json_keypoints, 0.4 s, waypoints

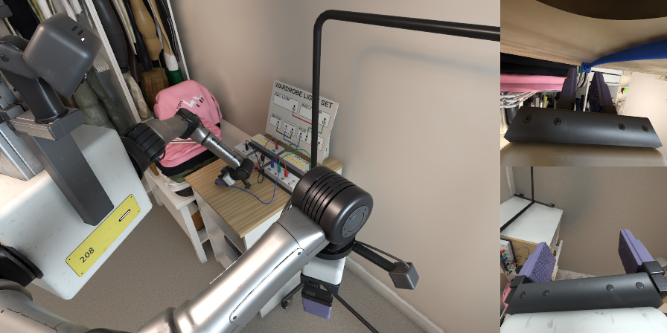R 603 12 496, 0 0 -100, 0 -100 0, 94. L -7 611 31, -82 -3 -57, 3 -100 0, 21. Base. Camera 639 -239 937, -38 68 -63, 91 40 -12
{"right": {"points": [603.1, 12.5, 616.2, 603.1, 69.5, 496.2, 603.1, -44.5, 496.2]}, "left": {"points": [91.9, 614.5, 99.7, -5.9, 590.8, 31.2, -7.3, 631.6, 31.2]}, "base": [0.0, 0.0, 0.000]}

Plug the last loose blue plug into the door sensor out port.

{"right": {"points": [603.1, 12.6, 616.2, 603.1, 69.6, 496.2, 603.1, -44.4, 496.2]}, "left": {"points": [83.4, 613.2, 90.7, -14.1, 589.7, 21.8, -15.4, 630.4, 21.8]}, "base": [0.1, -0.1, 0.000]}
